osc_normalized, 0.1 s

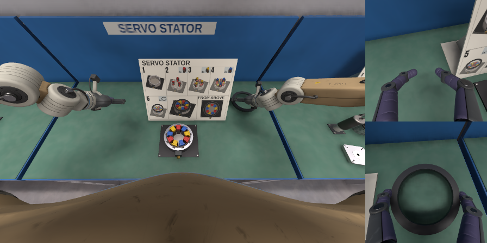R 535 -359 30, 61 -9 -79, -15 -99 0, 126, tips 0 -79 144, 0 76 145. L 446 298 148, 64 -12 -76, -18 -98 0, 38, tips 0 28 146, 0 -27 146. Base. Head 0 60. Camera 86 0 579, 50 0 -87, 0 -100 0

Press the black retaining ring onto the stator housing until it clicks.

[-0.078, -0.008, 0.129, 0.001, -0.001, 0.050, -0.97, 0.000, 0.000, 0.000, 0.000, 0.000, 0.000, 0.000, 0.000, 0.000, 0.000, 0.000, 0.000, 0.40, 0.000, 0.000, 0.000, 0.000, 0.000, 0.000, 0.000, 0.000, 0.000, 0.000, 0.000]
